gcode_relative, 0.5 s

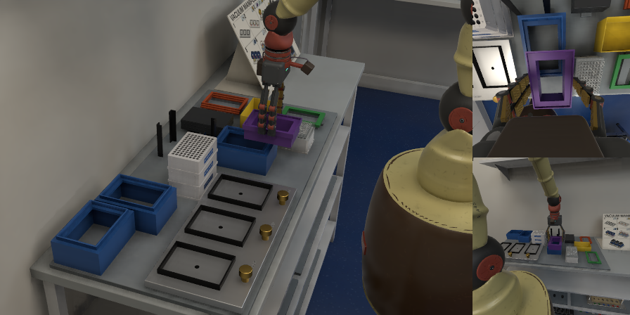R 441 -246 1002, 0 -1 -100, -25 -97 1, 93. Base. Camera 443 1133 1752, 5 -84 -53, -100 -8 3

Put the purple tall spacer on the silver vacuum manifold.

G91 G1 X37.4 Y113.5 Z3.5 A0.0 B0.0 C0.0 S87.2
